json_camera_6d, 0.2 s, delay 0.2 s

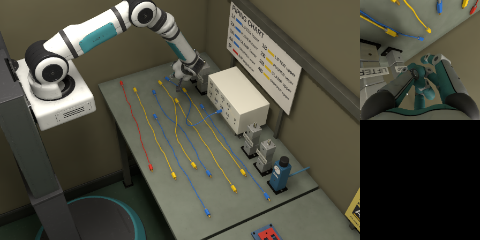R -10 -229 1956, -28 -1 96, -27 -96 -8, 19, tips 0 31 91, 15 -5 146, -1 -7 125, 7 -12 108, -15 -5 147. Base. Camera 1398, 0 -68 -73
{"arm": {"position": [-0.010, -0.229, 1.956], "rotation": [-0.922, 0.283, -0.264, -0.271, -0.959, -0.083], "gripper": 0.019, "thumb": [0.000, 0.031, 0.091], "index": [0.015, -0.005, 0.146], "middle": [-0.001, -0.007, 0.125], "ring": [0.007, -0.012, 0.108], "little": [-0.015, -0.005, 0.147]}, "base": [0.000, 0.000, 0.000]}

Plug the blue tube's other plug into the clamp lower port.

{"arm": {"position": [-0.027, -0.232, 1.995], "rotation": [-0.904, 0.314, -0.289, -0.298, -0.949, -0.098], "gripper": 0.027, "thumb": [0.000, 0.028, 0.100], "index": [0.016, -0.005, 0.147], "middle": [-0.009, -0.014, 0.112], "ring": [0.012, -0.016, 0.094], "little": [-0.015, -0.005, 0.147]}, "base": [0.000, 0.000, 0.000]}
